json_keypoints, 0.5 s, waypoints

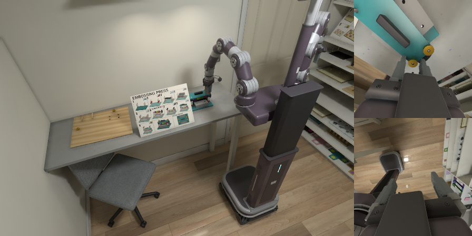R 230 -470 328, 0 0 -100, 0 -100 0, 94. L 468 231 117, 0 0 -100, 57 -82 0, 38. Base. Camera -843 915 1094, 73 -22 -65, -34 -94 -5
{"right": {"points": [229.9, -469.3, 448.2, 229.7, -413.0, 328.0, 229.8, -526.7, 328.5]}, "left": {"points": [468.3, 231.1, 236.8, 484.6, 207.3, 116.8, 451.6, 254.6, 116.8]}, "base": [0.0, 0.0, 0.000]}

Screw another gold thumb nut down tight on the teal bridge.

{"right": {"points": [229.6, -469.4, 448.2, 229.5, -413.2, 327.9, 229.6, -526.9, 328.5]}, "left": {"points": [467.7, 230.5, 237.1, 482.8, 209.2, 117.1, 453.2, 251.6, 117.0]}, "base": [0.0, -0.2, 0.000]}
